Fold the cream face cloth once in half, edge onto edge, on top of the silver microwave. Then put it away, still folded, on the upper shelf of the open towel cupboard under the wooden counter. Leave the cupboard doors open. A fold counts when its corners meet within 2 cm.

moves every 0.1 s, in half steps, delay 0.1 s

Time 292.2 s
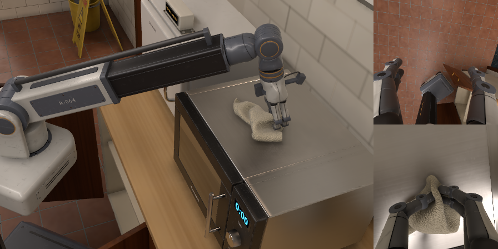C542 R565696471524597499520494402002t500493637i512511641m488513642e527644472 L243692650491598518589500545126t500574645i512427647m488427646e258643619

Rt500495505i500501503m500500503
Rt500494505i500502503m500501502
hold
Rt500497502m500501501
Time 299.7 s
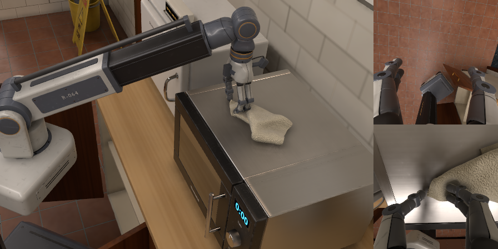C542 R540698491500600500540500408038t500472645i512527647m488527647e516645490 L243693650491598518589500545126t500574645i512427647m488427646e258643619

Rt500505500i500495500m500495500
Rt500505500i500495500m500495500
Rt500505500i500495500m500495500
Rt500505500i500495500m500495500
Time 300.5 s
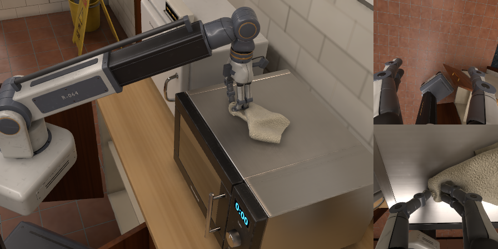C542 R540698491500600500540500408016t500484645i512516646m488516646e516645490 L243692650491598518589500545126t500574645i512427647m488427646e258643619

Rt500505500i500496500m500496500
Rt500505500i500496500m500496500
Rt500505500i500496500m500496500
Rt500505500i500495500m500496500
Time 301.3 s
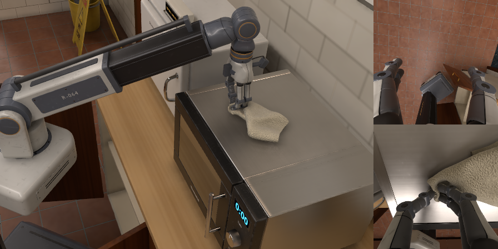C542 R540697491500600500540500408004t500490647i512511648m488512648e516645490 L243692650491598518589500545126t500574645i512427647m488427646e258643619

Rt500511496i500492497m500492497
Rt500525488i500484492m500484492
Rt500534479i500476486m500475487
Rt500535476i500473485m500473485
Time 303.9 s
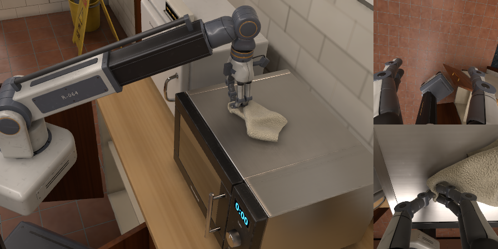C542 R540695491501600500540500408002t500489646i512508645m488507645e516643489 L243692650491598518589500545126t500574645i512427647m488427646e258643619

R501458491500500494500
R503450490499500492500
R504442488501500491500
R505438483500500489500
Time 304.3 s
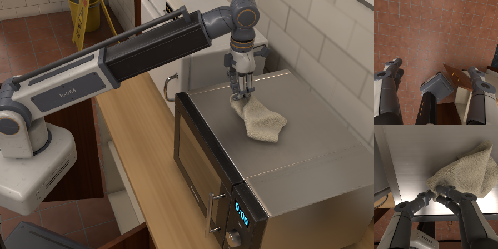C542 R541686489506600501540498408002t500489646i512508645m488507645e514635488 L243692650491598518589500545126t500574645i512427647m488427646e258643619

R506434481499500490500
R507434483499500490500
R509432482500500489500
R506432481500500487500
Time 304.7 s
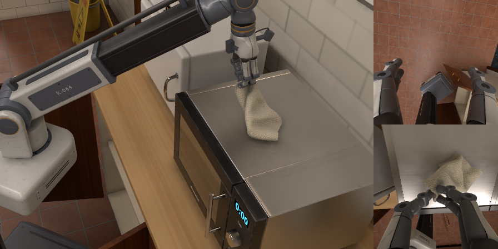C542 R543672486514599500540495408002t500488646i512508645m488507645e512623485 L243692650491598518589500545126t500574645i512427647m488427646e258643619

R506432481500500487500
R507432483499500485500
R507432483500500483500
R505432485500500481500
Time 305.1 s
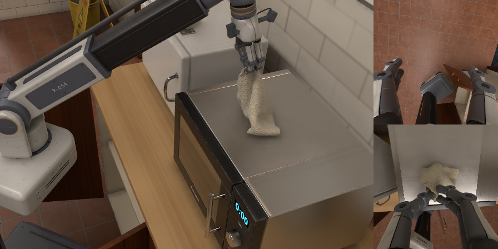C542 R545658482524597500539490408002t500488646i512508645m488507645e509612482 L243692650491598518589500545126t500574645i512427647m488427646e258643619

R505430485499500479500
R505432485498500477500
R504432486498500475500
R504432488500500475500
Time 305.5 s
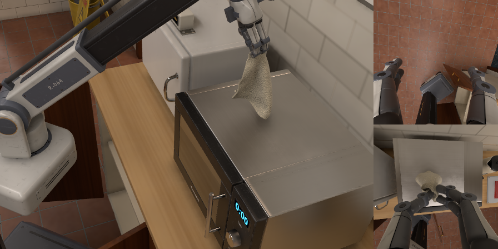C542 R546644479539592499537483409002t500488646i512508645m488507644e502602480 L243692650491598518589500545126t500574645i512427647m488427646e258643619

R504438488498500477500
R503448490500500481500
R502464493500500487500
R502474495499500492500
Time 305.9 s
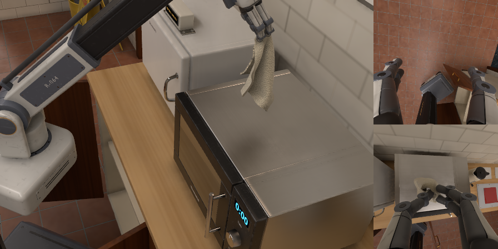C542 R547633477551586499535478409002t500488646i512508645m488507644e497596478 L243692650491598518589500545126t500574645i512427647m488427646e258643619

hold
hold
hold
R499498498
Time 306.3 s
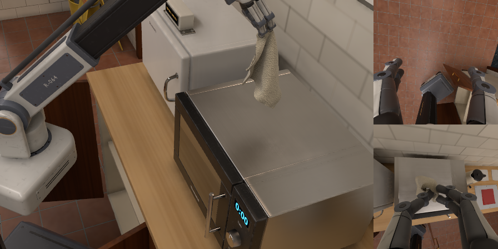C542 R548631477552585498534477409002t500488646i512508645m488507644e497596478 L243692650491598518589500545126t500574645i512427647m488427646e258643619

hold
hold
hold
hold
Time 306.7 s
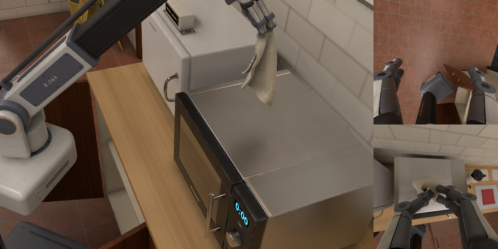C542 R548631477552585498534477409002t500488646i512508645m488507644e497596478 L243692650491598518589500545126t500574645i512427647m488427646e258643619

hold
hold
hold
hold
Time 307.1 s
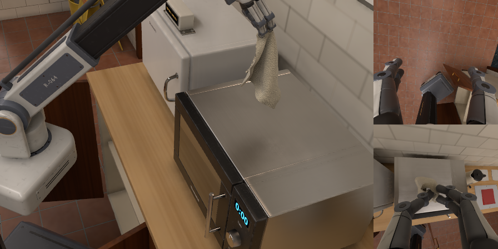C542 R548631477552585498534477409002t500488646i512508645m488507644e497596478 L243692650491598518589500545126t500574645i512427647m488427646e258643619

hold
hold
hold
hold
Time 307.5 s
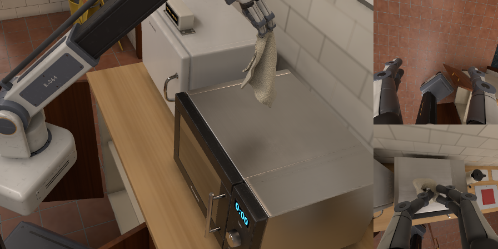C542 R548631477552585498534477409002t500488646i512508645m488507644e497596478 L243692650491598518589500545126t500574645i512427647m488427646e258643619

hold
hold
hold
hold
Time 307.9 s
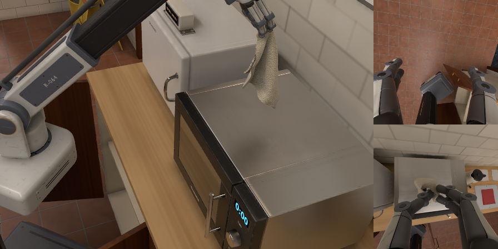C542 R548631477552585498534477409002t500488646i512508645m488507644e497596478 L243692650491598518589500545126t500574645i512427647m488427646e258643619

hold
hold
hold
hold
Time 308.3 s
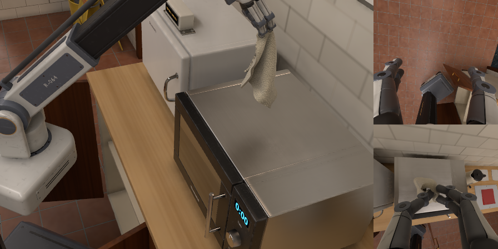C542 R548631477552585498534477409002t500488646i512508645m488507644e497596478 L243692650491598518589500545126t500574645i512427647m488427646e258643619

hold
hold
hold
hold
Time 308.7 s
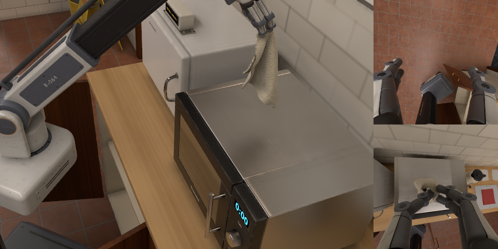C542 R548631477552585498534477409002t500488646i512508645m488507644e497596478 L243692650491598518589500545126t500574645i512427647m488427646e258643619

hold
hold
hold
hold
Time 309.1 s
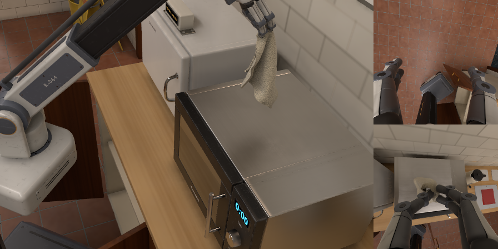C542 R548631477552585498534477409002t500488646i512508645m488507644e497596478 L243692650491598518589500545126t500574645i512427647m488427646e258643619

hold
hold
hold
hold
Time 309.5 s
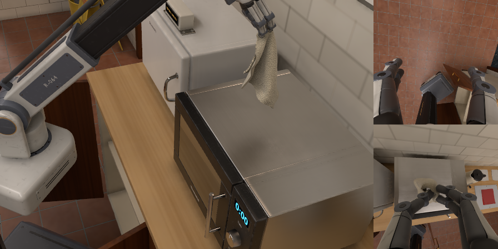C542 R548631477552585498534477409002t500488646i512508645m488507644e497596478 L243692650491598518589500545126t500574645i512427647m488427646e258643619

hold
hold
hold
hold
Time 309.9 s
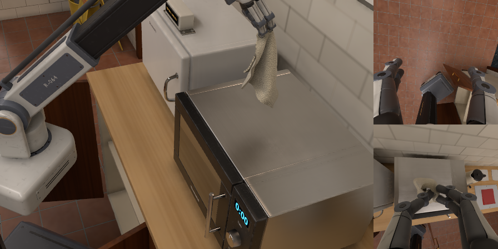C542 R548631477552585498534477409002t500488646i512508645m488507644e497596478 L243692650491598518589500545126t500574645i512427647m488427646e258643619

hold
hold
hold
hold
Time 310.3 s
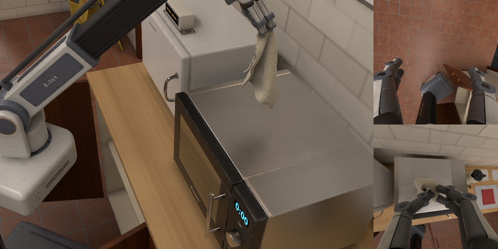C542 R548631477552585498534477409002t500488646i512508645m488507644e497596478 L243692650491598518589500545126t500574645i512427647m488427646e258643619

hold
hold
hold
R504500499499500498500
R509500497498498494500
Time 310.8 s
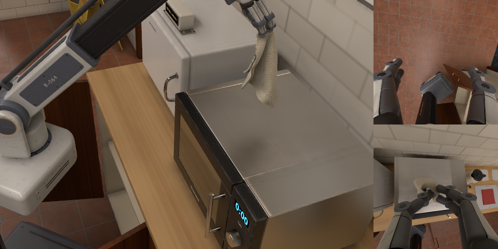C542 R548631477552585498534477409002t500488646i512508645m488507644e497596478 L243692650491598518589500545126t500574645i512427647m488427646e258643619

R519502493495496493500
R524504489493494492500
R531506487492494490500
R537506485492492488500
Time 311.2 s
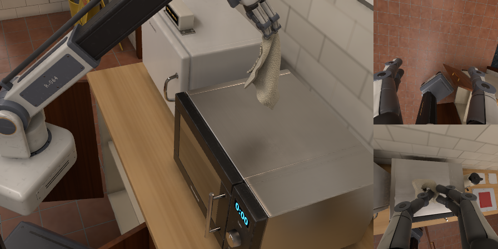C542 R552632476557582497536472411002t500488646i512508645m488507644e499598478 L243692650491598518589500545126t500574645i512427647m488427646e258643619

R539506484491492486500
R539506484491492486500
R539506484489492487500
R540506486489490487500
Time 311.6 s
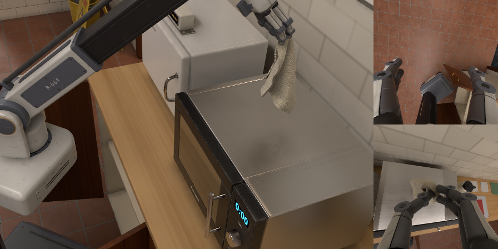C542 R561634473564577496538463415002t500488646i512508645m488507644e502603476 L243692650491598518589500545126t500574645i512427647m488427646e258643619

R540508486492490488500
R538508487492492488500
R533506486492492488500
R528504488492494490500
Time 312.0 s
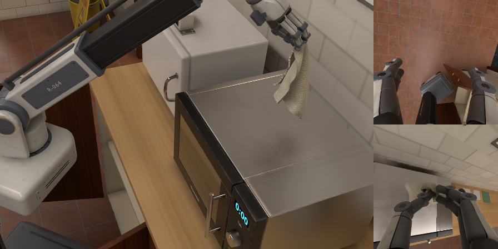C542 R569636470570571495540454421002t500488646i512508645m488507644e506607474 L243692650491598518589500545126t500574645i512427647m488427646e258643619

R520502491495496493500
R513500495496498495500
hold
R502498499
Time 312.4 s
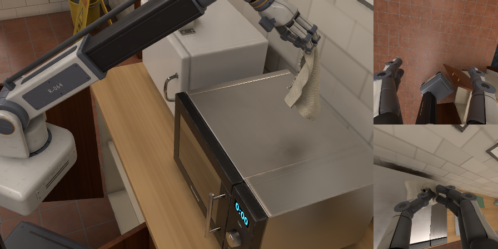C542 R573637468574567494540450424002t500488646i512508645m488507644e508609473 L243692650491598518589500545126t500574645i512427647m488427646e258643619

R499498498
hold
hold
hold
